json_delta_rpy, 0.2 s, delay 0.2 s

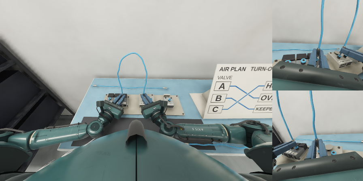R 428 -44 92, 91 41 -6, 41 -91 0, 10. L 431 81 85, 90 -43 -5, -43 -90 -1, 10. Base. Head 0 48. Camera 108 0 497, 67 0 -74, 0 -100 0

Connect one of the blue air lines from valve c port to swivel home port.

{"right": {"grip": 0.00}, "left": {"position": {"x": 0.0, "y": 0.8, "z": -5.7}, "grip": 0.00}}
